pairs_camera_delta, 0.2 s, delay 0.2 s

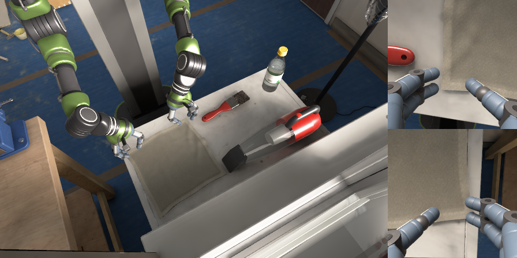R -227 75 881, 14 59 80, -84 50 -22, 34, tips 0 -26 146, 12 25 147, -12 25 147. L -35 -41 932, 15 58 80, -84 50 -21, 34, tips 0 26 146, 12 -25 147, -12 -25 147. Camera 1633, -5 -46 -89

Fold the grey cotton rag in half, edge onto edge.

R: position x=-5 y=+10 z=+28 rotation rx=+3.7 ry=-2.0 rz=+0.8 grip=-11 thumb thumb_x=+0 thumb_y=+5 thumb_z=-1 index index_x=+0 index_y=-4 index_z=+0 middle middle_x=+0 middle_y=-4 middle_z=+0 | L: position x=-13 y=+14 z=+26 rotation rx=+3.5 ry=-1.9 rz=+1.3 grip=-12 thumb thumb_x=+0 thumb_y=-5 thumb_z=-1 index index_x=+0 index_y=+4 index_z=+0 middle middle_x=+0 middle_y=+4 middle_z=-1
